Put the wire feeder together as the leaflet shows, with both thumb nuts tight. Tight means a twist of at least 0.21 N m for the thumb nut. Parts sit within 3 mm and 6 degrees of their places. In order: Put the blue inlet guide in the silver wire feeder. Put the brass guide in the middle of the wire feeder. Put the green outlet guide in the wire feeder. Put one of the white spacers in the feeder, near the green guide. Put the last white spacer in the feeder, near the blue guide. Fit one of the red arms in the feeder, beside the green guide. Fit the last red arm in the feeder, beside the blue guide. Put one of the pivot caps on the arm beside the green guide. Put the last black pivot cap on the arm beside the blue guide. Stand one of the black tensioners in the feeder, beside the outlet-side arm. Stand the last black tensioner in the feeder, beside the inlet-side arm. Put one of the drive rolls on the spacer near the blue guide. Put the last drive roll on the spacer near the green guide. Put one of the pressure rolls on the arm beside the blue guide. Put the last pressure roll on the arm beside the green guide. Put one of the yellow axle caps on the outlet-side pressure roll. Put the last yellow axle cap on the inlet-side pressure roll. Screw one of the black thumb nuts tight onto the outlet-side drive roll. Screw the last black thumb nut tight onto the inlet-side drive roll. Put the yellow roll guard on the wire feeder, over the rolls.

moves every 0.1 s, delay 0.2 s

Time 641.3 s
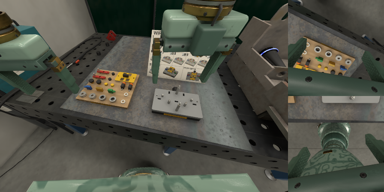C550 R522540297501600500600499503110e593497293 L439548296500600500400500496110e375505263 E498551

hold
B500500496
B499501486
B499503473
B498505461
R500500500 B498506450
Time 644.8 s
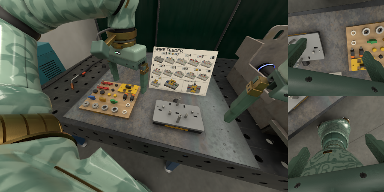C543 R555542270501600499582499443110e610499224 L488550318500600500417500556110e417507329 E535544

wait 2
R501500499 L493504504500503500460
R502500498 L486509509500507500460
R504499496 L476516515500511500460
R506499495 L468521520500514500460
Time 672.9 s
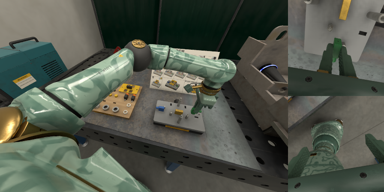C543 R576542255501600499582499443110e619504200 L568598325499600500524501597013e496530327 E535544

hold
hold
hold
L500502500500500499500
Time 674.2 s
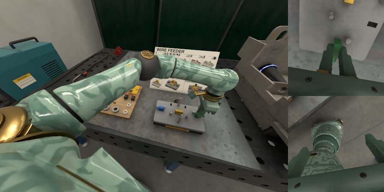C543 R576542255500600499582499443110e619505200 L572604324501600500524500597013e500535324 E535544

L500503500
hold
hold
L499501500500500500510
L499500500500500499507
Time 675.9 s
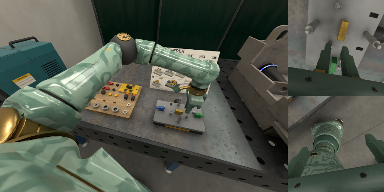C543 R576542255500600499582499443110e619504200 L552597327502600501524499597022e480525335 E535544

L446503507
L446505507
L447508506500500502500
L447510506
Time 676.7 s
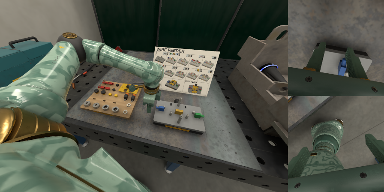C543 R576542255500600499582499443110e619504200 L506602333501600501524499597040e435528341 E535544

L451513506
L454512505
L465512504
L478509503
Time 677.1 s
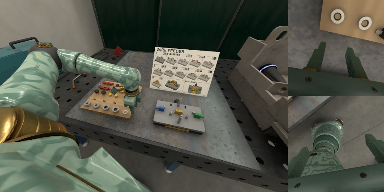C543 R576542255500600500582499443110e619505200 L484609337501600501524499597040e413534334 E535544

L490504501
L497500500
L500499500500500501500
L500500500
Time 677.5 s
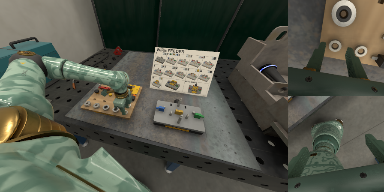C543 R576543255500600499582499443110e619505200 L473613338501600501524499597040e404537328 E535544

hold
L499503499
L499507498
L499508499
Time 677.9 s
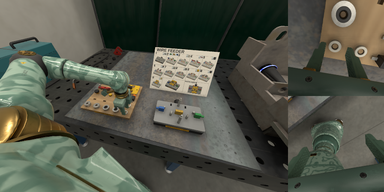C543 R576543255500600499582499443110e619505200 L473613338500600500524500597040e404537328 E535544

L500508500
hold
hold
hold
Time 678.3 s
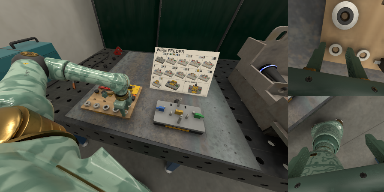C543 R576543255500600499582499443110e619505200 L473616338500600500524500597040e405538329 E535544

L499500499500500500476
hold
hold
hold
L500499500
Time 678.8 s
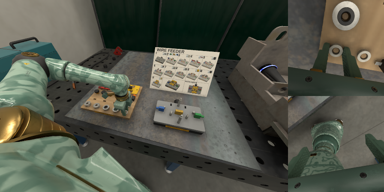C543 R576543255500600499582499443110e619505200 L473617338500600500524500597025e405538329 E535544

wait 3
L500493500
L501486499
L507481498
L516479497
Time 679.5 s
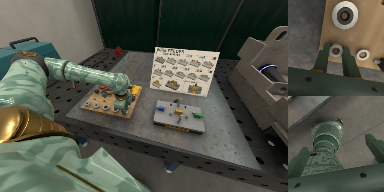C543 R576543255500600499582499443110e619505200 L473615338500600500524500597025e404538329 E535544

L532481495
L545484492
L551486491e552482523
L552486491
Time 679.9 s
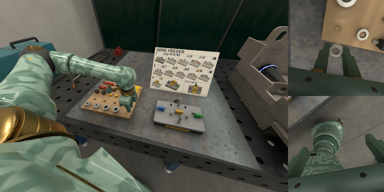C543 R576543255501600499582499443110e619505200 L483606336500600501524500597025e410534332 E535544

L552485492
L552485491
L551486490
L552486490
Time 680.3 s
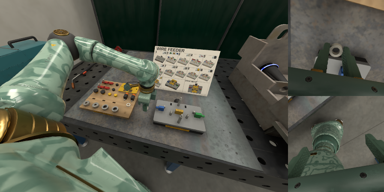C543 R576541255501600499582499443110e618504199 L503599332499600500524500597025e433525340 E535544

L552486491
L552486491
L552486491
L551489491
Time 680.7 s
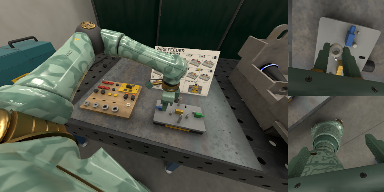C543 R576541255501600499582499443110e618504199 L528592327499600500524500597025e457520340 E535544

L546504493
L540519494
L529521496500500498500
L517516498
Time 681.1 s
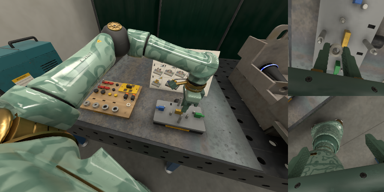C543 R576541255501600499582499443110e618504200 L550592323499600500524500597025e478519335 E535544

L507509499
hold
hold
hold
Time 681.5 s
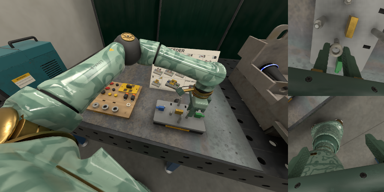C543 R576541255501600499582499443110e618504200 L557597322500600500524500597025e486525332 E535544

L500506501
L499511501
L499511501
L499508500
L500507500
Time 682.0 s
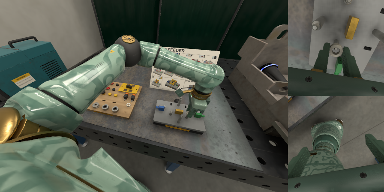C543 R576541255500600499582499443110e618504200 L557600322500600500524500597025e487527333 E535544

L500508500
L500511500
L500513500
L500510500
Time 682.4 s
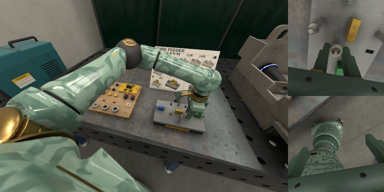C543 R576541255500600499582499443110e619504200 L557604323501600500524500597025e487530333 E535544

L499506500
L499503500
hold
hold
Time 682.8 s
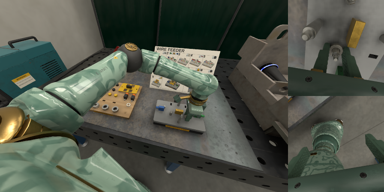C543 R576541255500600499582499443110e619504200 L557608323501600500524500597025e487532333 E535544

L500501500500500500510
L500500500500500500507
hold
L500498500
L499494499
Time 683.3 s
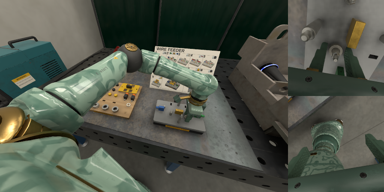C543 R576541255500600499582499443110e619504200 L557608323501600500524500597033e487532333 E535544

L499488499
L498480500
L494473502
L482469506500500500503
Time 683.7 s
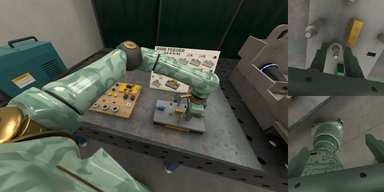C543 R576541255500600499582499443110e618504199 L557605322501600500524500597032e487531333 E535544

L469469511
L457484514
L449502517
L447511518
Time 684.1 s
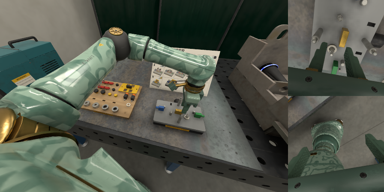C543 R576541255500600499582499443110e618504200 L547592326502600500524499597035e478523336 E535544

L447513518
L447514517e450506505
L446515517
L446515518
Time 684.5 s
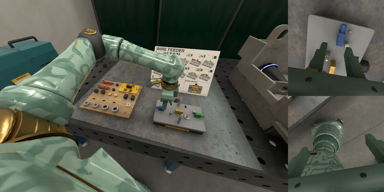C543 R576541255500600499582499443110e618504199 L527596333502600500524499597035e456524341 E535544

L447515518
L448515517
L448515516
L449514516
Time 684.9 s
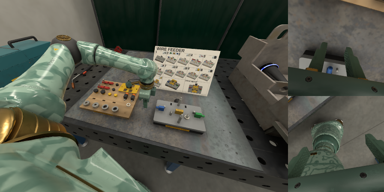C543 R576540255500600499582499443110e619504199 L501603342502600500524500597035e433528340 E535544

L453513516
L464511512
L477508507
L489504504
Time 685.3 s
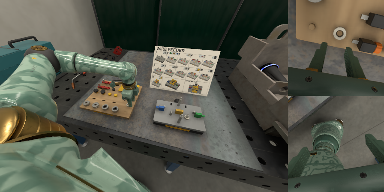C543 R576540255500600499582499443110e619504199 L480609349501600500524500597035e413534334 E535544

L497501501500499501500
hold
hold
hold
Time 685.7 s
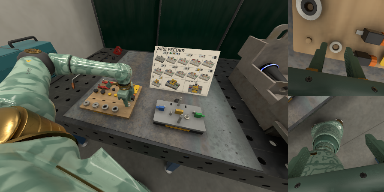C543 R576540255500600499582499443110e618504199 L476611351501600500523500597035e408536331 E535544

hold
L500504500
L500507500
L500508500
L500507500
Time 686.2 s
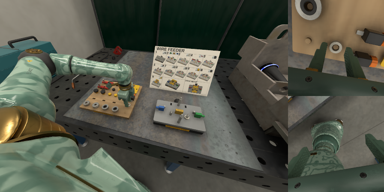C543 R576540255500600499582499443110e618504199 L476612351500600500523500597035e408536331 E535544

L499505499
hold
hold
L500499500501500500481
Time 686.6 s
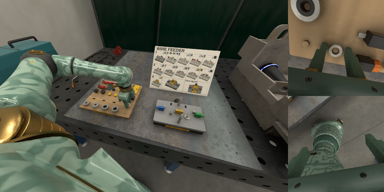C543 R576540255500600499582499443110e618504199 L476615351500600500523500597035e409537332 E535544

hold
hold
hold
hold
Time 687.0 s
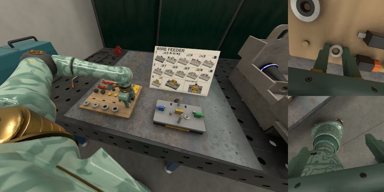C543 R576540255500600499582499443110e618504199 L476615351500600501523499597025e409537332 E535544

hold
L500493499
L501486499
L507481497e504490502
L515479494
L529482489
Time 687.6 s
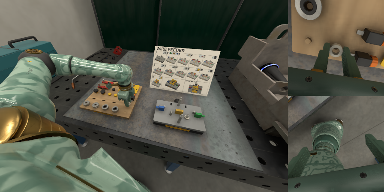C543 R576540255500600499582499443110e619504199 L476611350501600501523499597025e408536331 E535544

L543487484
L548489481
L549488481
L549487481
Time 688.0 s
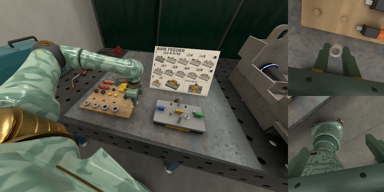C543 R576541255501600499582499443110e618504199 L491604345500600501523499597025e418531336 E535544

L549488481
L549490481
L549491481e550488500
L548493482
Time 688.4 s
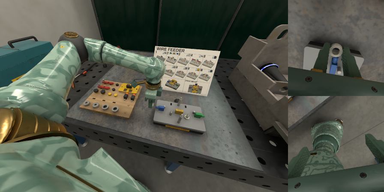C543 R576541255501600499582499443110e618504199 L513599337500600501523500597025e440526341 E535544

L544495483
L532501487
L520504492
L509503497
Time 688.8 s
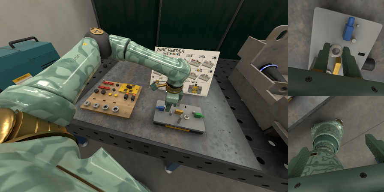C543 R576542255501600499582499443110e619504200 L533597329499600501523500597025e462524341 E535544

hold
L500499500500500499500
hold
L499501500
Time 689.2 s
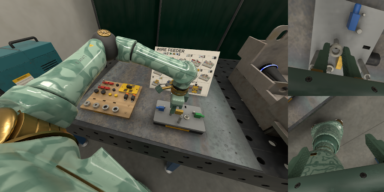C543 R576541255501600499582499443110e619504200 L537598328500600501523499597025e467524340 E535544

L499506500
L500510501
L500510501
L499508500
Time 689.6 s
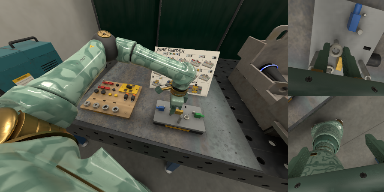C543 R576541255500600499582499443110e619504200 L536600328501600500523499597025e467525340 E535544

L499506499
L500507500
L500510500
L500512500
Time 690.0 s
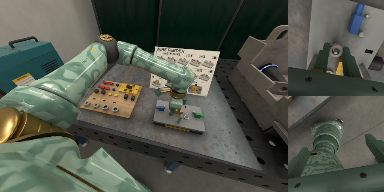C543 R576541255500600499582499443110e619504200 L536604328501600500523499597025e467528340 E535544

L500510500
L500507500
hold
L500501500
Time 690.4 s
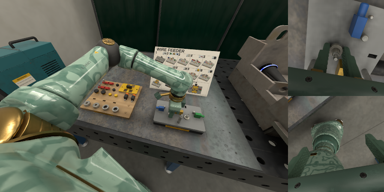C543 R576541255500600499582499443110e619504200 L537608328501600500523499597025e468531340 E535544

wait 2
L500500500500500500510
L500500500500500500507
hold
L500498499
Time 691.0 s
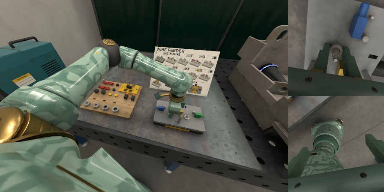C543 R576541255500600499582499443110e619504200 L537609328500600500523500597034e468531340 E535544

L500493499
L499488500
L497482501
L493478503500500500503
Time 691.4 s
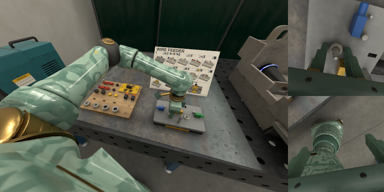C543 R576541255500600499582499443110e619504200 L537607328501600500523499597032e468531340 E535544

L479483511
L464490520
L456496524
L454499525
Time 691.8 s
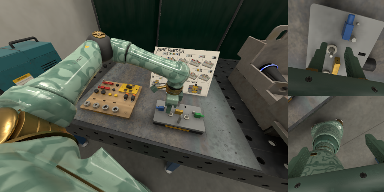C543 R576542255500600499582499443110e618504200 L530600332501600501523499597035e462526341 E535544

L453501526
L454502526
L454502525
L453502525
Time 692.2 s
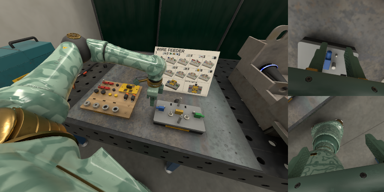C543 R576541255500600499582499443110e619504200 L510599343501600500523499597035e441527342 E535544

L454502525500500501500
L454502525
L454502525
L454502526
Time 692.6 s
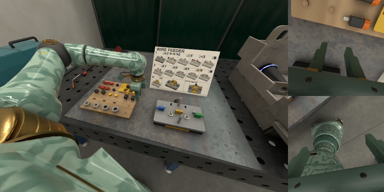C543 R576541255500600499582499443110e619504200 L492600353501600500523499597035e422531338 E535544

L454502525
L454502525
L455502525
L455502525
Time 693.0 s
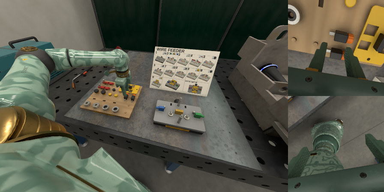C543 R576541255500600499582499443110e619504200 L470601366501600500523500597035e408534331 E535544

L454502525
L454501525
L455501525
L455502525
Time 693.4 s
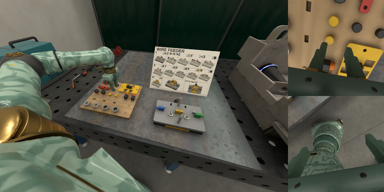C543 R576541255500600499582499443110e619504200 L449602378501600500523500597035e400537325 E535544

L457502524
L461501522
L470501517
L481500512
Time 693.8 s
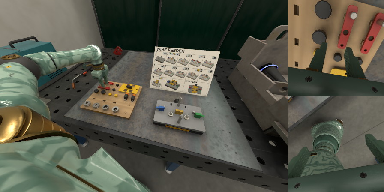C543 R576541255500600499582499443110e619504200 L432603387501600500523500597035e398538323 E535544

L491500506
hold
hold
L500499500500500500500
